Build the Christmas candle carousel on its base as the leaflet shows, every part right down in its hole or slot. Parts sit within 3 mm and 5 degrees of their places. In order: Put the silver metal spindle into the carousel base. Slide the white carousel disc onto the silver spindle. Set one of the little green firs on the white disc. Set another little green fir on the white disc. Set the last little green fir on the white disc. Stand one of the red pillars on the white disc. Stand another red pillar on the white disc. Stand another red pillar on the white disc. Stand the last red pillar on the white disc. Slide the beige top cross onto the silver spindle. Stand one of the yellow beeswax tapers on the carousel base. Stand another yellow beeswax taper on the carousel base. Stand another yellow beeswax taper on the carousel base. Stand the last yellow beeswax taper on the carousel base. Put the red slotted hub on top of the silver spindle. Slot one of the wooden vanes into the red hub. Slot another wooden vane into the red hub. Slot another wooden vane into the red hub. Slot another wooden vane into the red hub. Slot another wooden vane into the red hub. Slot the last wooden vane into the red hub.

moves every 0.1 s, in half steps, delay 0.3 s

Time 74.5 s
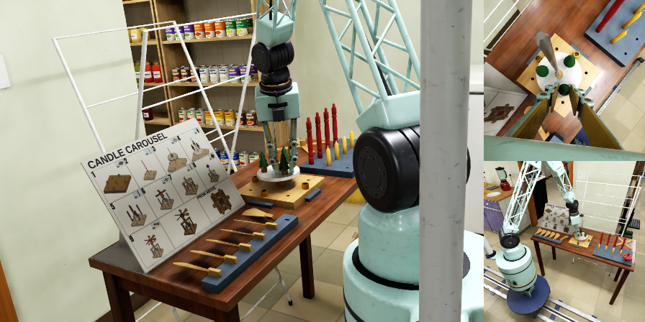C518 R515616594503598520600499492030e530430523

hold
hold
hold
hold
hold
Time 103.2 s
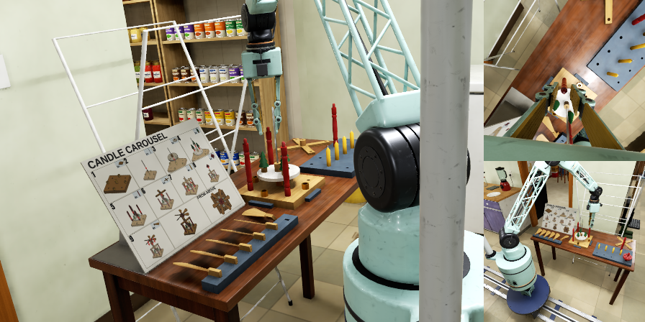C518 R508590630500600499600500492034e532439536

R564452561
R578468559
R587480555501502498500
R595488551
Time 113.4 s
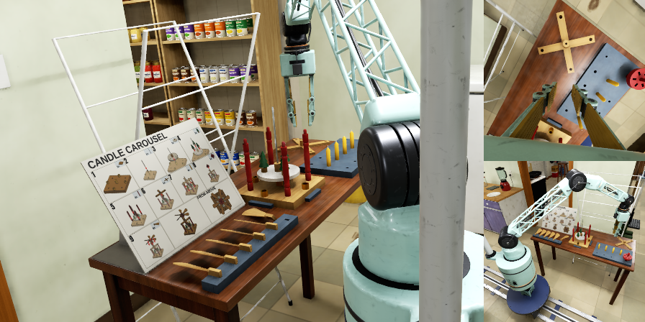C518 R542606685500600497598500482042e548476575

R507546583
R505550573506502499500
R505550554
R502548534
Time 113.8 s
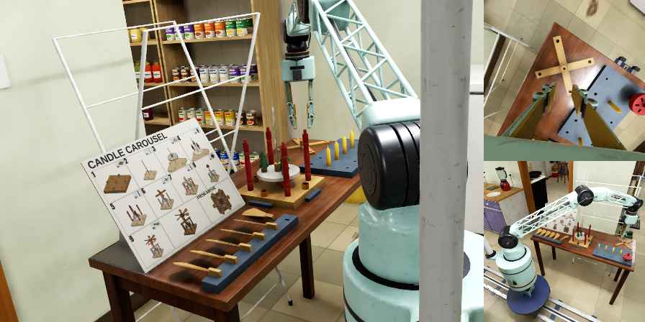C518 R544615707500600497598500479042e549509593

R502534516
R499516506
R500502502
hold
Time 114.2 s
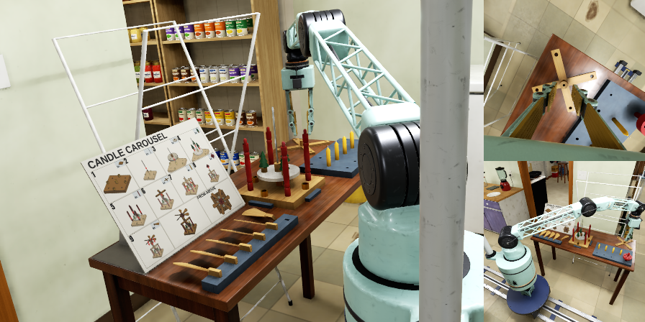C518 R545623714500600498598499478042e549525598

hold
hold
R498518500
R498536500
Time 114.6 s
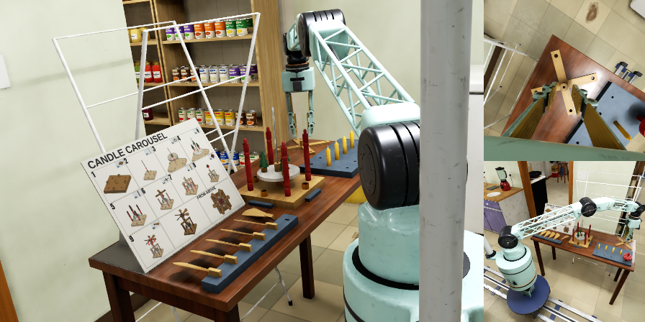C518 R545625715500600500598500478042e549524598

R498544500
R498534500
R498520500
R500508500
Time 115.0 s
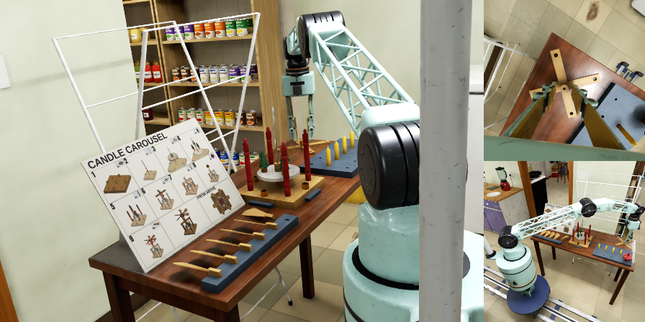C518 R545630715500600499598500478042e549527599

hold
R500500500500500500460
R500502500500500500460
R500500500500500500460
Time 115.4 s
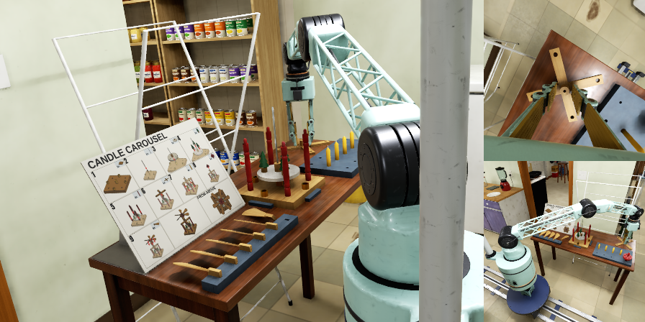C518 R545633715500600500598500478042e549527599

R500500500500500500463
R500500500
hold
hold
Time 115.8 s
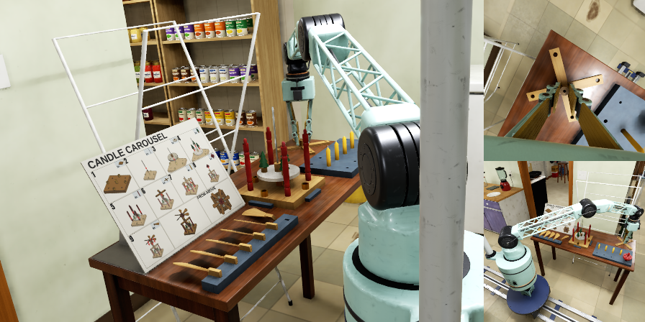C518 R545633715500600500598500478022e549527599

hold
R499484496
R498464490
R491442471
R486434452
R482430434500500500500
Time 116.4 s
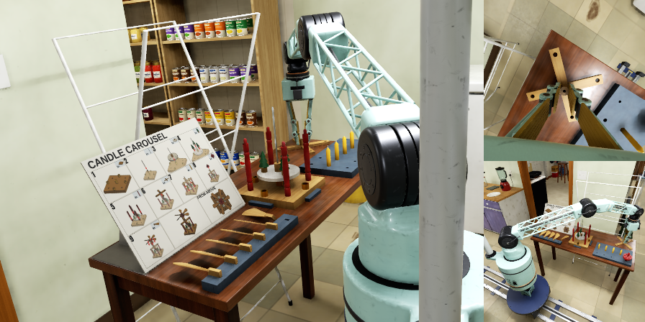C518 R545630714500600500598500478022e549524598

R479430429
R477430423
R477428419
R476430415
